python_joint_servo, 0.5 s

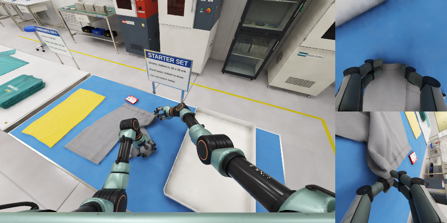R joints 44 -14 27 44 -45 -52, 680 74 69, 39 68 -62, 65 27 71, 0, tips 0 -6 146, 12 5 147, -12 5 148. L joints 9 -8 86 11 -106 -48, 423 113 21, -20 -31 -93, -62 77 -12, 35, tips 0 27 145, 12 -26 146, -12 -26 147. Torso joints 799. Base. Head 0 50. Camera 130 1 756, 64 0 -77, 0 -100 0
right.servo_j([0.760, -0.249, 0.464, 0.762, -0.784, -0.913])
right.gripper.move(0.000)
right.move_thumb(0.000, -0.006, 0.146)
right.move_index(0.012, 0.005, 0.147)
right.move_middle(-0.012, 0.005, 0.148)
left.servo_j([0.165, -0.139, 1.496, 0.198, -1.857, -0.841])
left.gripper.move(0.035)
left.move_thumb(0.000, 0.027, 0.145)
left.move_index(0.012, -0.026, 0.146)
left.move_middle(-0.012, -0.026, 0.147)
torso.move(0.799)
base.move(0.000, 0.000, 0.000)
head.move(0.001, 0.874)

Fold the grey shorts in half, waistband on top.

right.servo_j([0.761, -0.249, 0.464, 0.761, -0.784, -0.913])
right.move_thumb(0.000, 0.019, 0.132)
right.move_index(0.012, -0.013, 0.138)
right.move_middle(-0.012, -0.015, 0.137)
left.servo_j([0.157, -0.133, 1.494, 0.225, -1.833, -0.848])
left.gripper.move(0.000)
left.move_thumb(0.000, 0.004, 0.137)
left.move_index(0.012, -0.006, 0.141)
left.move_middle(-0.012, -0.005, 0.141)
